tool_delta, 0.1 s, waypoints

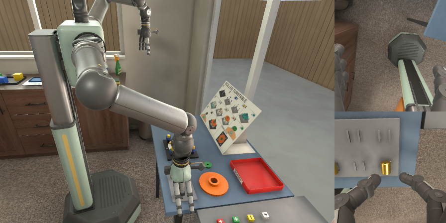R 65 642 521, 0 100 -1, 22 -1 -98, 27, tips 0 -23 145, 23 103 129, 0 21 147, -23 102 129. L -138 280 1365, 0 100 0, 34 0 -94, 126, tips 0 76 145, 23 -74 147, 0 -74 147, -23 -74 147. Base. Camera 696, 2 48 88, 100 -4 0

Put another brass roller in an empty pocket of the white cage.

R500499500500500500501t500500500i500500500m500500500r500500500 L500500500500500500500 B500500500
